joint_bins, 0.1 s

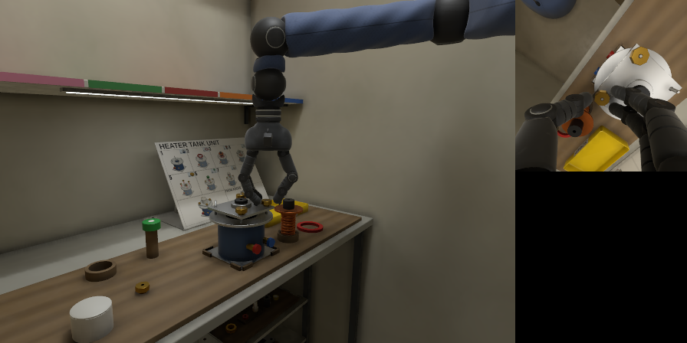R joints 100 37 -105 92 -81 8 108, 832 -243 160, 0 0 -100, 81 59 0, 27, tips 0 -25 177, 15 24 178, -15 24 178. Torso joints 723. Base. Camera 369 310 344, 66 -73 -17, -74 -67 1

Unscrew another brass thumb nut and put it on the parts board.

130 128 125 129 130 129 163 45 128 128 128 128 128 128 128 128 128 128 128 128 128
